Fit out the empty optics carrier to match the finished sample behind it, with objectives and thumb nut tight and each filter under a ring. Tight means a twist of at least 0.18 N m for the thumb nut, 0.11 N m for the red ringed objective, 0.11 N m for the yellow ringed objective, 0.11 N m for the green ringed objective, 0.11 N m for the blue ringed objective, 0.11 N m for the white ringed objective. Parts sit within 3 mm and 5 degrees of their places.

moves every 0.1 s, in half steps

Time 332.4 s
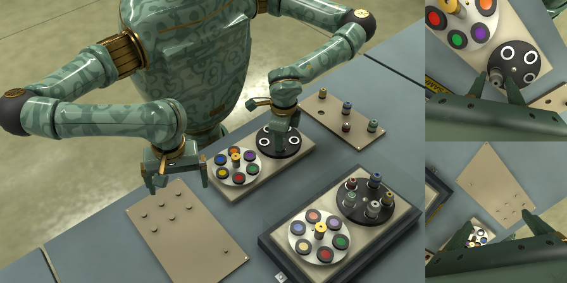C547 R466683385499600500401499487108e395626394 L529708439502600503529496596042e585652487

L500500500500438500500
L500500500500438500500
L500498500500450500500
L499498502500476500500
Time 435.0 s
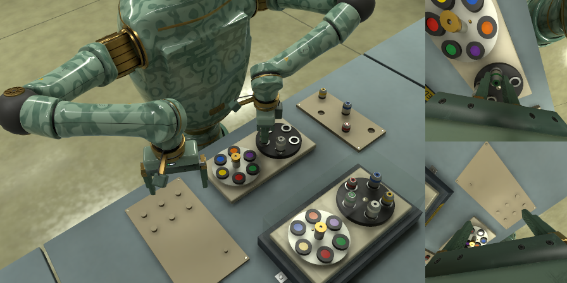C547 R466683385499600500401499487108e395626394 L518709446500600504507496600025e579632481

L500498500500516500500
L500498500500546500500
L499498502500570500500
L499498502500578500500
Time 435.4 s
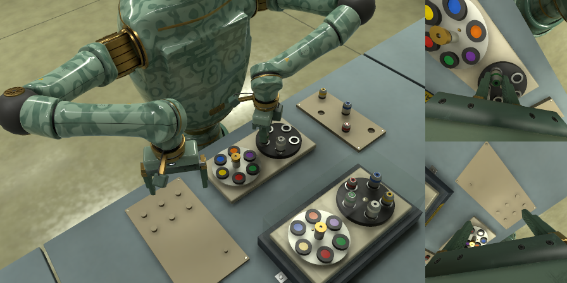C547 R466683385499600500401499487108e395626394 L518709447502600504537496593025e580634482

L499498502499578502500
L499498502499578502500
L499498502500578500500
L499498502500580500500
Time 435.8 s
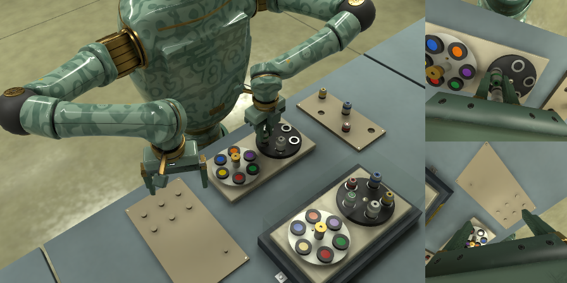C547 R466683385499600500401499487108e395626394 L518709448503600502582496557025e581640482

L499498502499580502500
L499498502499578502500
L499498502500578500500
L499498502500580500500
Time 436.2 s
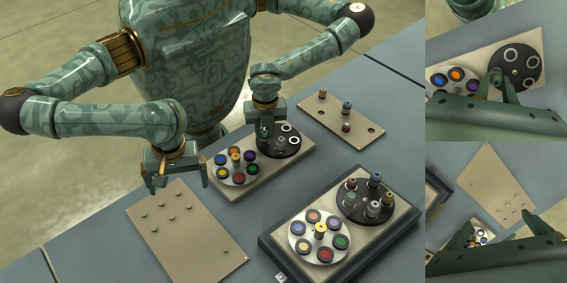C547 R466683385499600500401499487108e395626394 L520709449504600500600496500025e582645483

L499498502499580502500
L499498502499578502500
L499498502500578500500
L499498502500578500500
